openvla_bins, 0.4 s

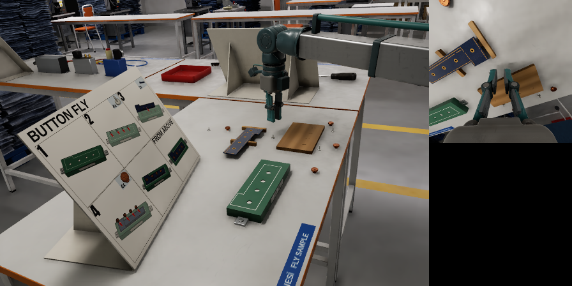R 182 -84 1071, 8 90 44, 80 -32 51, 14. Base. Camera 468, -8 -90 -44

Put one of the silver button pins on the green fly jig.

122 141 121 132 173 150 37 128 128 128
